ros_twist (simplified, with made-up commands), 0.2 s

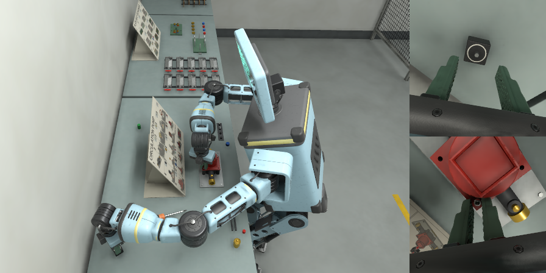R 340 80 70, -7 -16 -98, -99 10 6, 13. L 550 573 64, -1 0 -100, -82 57 0, 50. Base. Camera 88 1047 1260, 18 -69 -70, -95 -30 4

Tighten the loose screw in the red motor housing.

right_twist: {linear: {x: 0.000, y: -0.002, z: 0.000}, angular: {x: 0.01, y: 0.02, z: 0.11}}
right_gripper: {position: 0.013}
left_twist: {linear: {x: 0.000, y: 0.000, z: 0.000}, angular: {x: 0.00, y: 0.00, z: 0.00}}
left_gripper: {position: 0.050}
cmd_vel: {linear: {x: 0.000, y: 0.000}, angular: {z: 0.00}}
